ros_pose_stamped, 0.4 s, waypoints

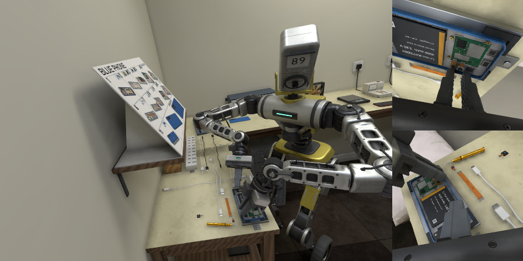R 441 -18 56, 67 41 -62, 52 -85 0, 0. L 512 66 31, 35 -37 -86, 61 79 -9, 13. Base. Camera 899 425 612, -51 -75 -41, -77 62 -17
right_pose: {position: {x: 0.4409, y: -0.0177, z: 0.0565}, orientation: {x: -0.866, y: -0.243, z: -0.421, w: 0.116}}
right_gripper: {position: 0.0000}
left_pose: {position: {x: 0.5115, y: 0.0658, z: 0.0309}, orientation: {x: 0.299, y: 0.916, z: -0.127, w: 0.234}}
left_gripper: {position: 0.0128}
base: {forward: 0.0000, left: 0.0000, turn_left: 0.000}

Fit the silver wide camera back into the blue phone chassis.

right_pose: {position: {x: 0.4410, y: -0.0177, z: 0.0564}, orientation: {x: -0.866, y: -0.243, z: -0.421, w: 0.116}}
left_pose: {position: {x: 0.5108, y: 0.0671, z: 0.0345}, orientation: {x: 0.299, y: 0.916, z: -0.127, w: 0.235}}
left_gripper: {position: 0.0192}
base: {forward: -0.0001, left: 0.0000, turn_left: 0.000}
